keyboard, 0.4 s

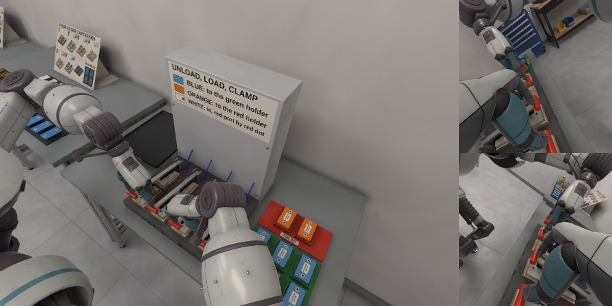R -97 684 358, 0 100 0, -83 0 55, 44, tips 23 14 153, 22 102 154, 8 55 93. L -261 686 466, 0 100 0, -84 0 55, 44, tips 22 -14 153, 21 -102 155, 9 -54 93. Base. Camera 795, 4 70 71, 100 -6 0

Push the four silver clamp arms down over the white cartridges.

R> a1 f30 s4 thumb -1 -1 0 L> a2 f29 s2 index 0 0 -1
